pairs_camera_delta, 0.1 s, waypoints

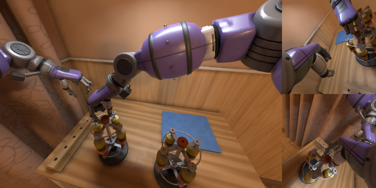R -136 87 386, 0 82 57, -100 -2 3, 6, tips -3 32 125, 32 62 125, 7 44 70, -10 41 63. L -276 -5 476, 10 74 67, -92 32 -22, 39, tips 15 -20 124, 24 -74 125, 7 -74 125, -10 -40 66. Base. Camera 529, 0 -82 -57

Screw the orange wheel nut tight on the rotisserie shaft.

R: position x=+0 y=+0 z=+0 grip=-6 thumb thumb_x=+8 thumb_y=+7 thumb_z=-1 index index_x=-5 index_y=-7 index_z=-1 middle middle_x=+0 middle_y=+0 middle_z=-1 ring ring_x=+0 ring_y=+0 ring_z=-1 | L: position x=+0 y=+0 z=+0 grip=-1 thumb thumb_x=+0 thumb_y=+0 thumb_z=+0 index index_x=+0 index_y=+1 index_z=+0 middle middle_x=+0 middle_y=+0 middle_z=+0 ring ring_x=+0 ring_y=+0 ring_z=+0 | base forward=+0 left=+0 turn_left=+0.0
